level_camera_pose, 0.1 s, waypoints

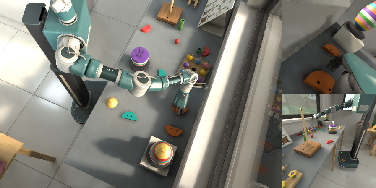R 282 1235 412, -3 99 -10, -31 -10 -95, 62, tips 15 9 124, 23 85 125, 7 86 126, -10 40 66, -21 39 59. Base. Camera 2061, 3 93 38, 100 -4 0
R570809353497599490469490405062t500500500i500500500m500500500r500500500l500500500 B500500500

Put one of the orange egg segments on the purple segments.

R570810353497599490470490405062l500500499
